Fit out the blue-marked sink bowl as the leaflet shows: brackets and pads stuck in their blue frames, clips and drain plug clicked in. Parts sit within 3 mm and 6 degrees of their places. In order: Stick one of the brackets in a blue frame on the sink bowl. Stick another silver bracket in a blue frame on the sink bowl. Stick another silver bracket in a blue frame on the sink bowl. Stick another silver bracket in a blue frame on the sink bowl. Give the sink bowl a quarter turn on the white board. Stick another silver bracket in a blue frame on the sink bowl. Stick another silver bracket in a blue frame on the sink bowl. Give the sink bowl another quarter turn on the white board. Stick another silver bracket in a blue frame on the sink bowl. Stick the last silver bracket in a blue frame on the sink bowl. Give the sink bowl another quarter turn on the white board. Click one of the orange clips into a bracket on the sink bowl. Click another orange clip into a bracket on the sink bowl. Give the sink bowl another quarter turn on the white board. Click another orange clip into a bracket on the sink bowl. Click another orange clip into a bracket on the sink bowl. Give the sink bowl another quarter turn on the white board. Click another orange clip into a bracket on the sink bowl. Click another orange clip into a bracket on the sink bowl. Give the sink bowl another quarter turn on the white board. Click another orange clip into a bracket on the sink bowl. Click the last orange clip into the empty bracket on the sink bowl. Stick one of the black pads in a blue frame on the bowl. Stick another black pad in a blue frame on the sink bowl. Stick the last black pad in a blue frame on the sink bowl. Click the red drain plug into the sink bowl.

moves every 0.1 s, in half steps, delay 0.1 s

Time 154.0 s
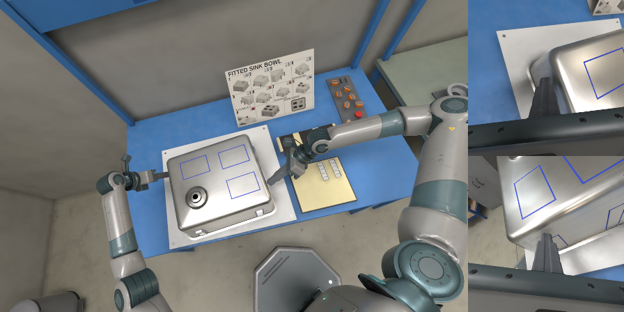C566 R506720312437571468513549586000e630648333 L396721327530587540594465506000e409670222

L516498504
R490504492500500500500
hold
hold
hold
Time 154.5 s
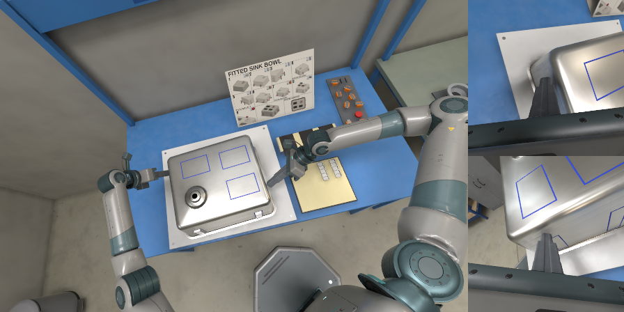C566 R506720311437571468513550586000e630648333 L396721328529587540594466506000e409670222

R509500499499502497500 L499486496503502499500
R530498505496504492500 L486472486502504501500
R551502512492510482500 L483450470504508506500
R568506518487514472540 L486432450505514510500
R577516524480520461540 L506420430507524515500e452492434
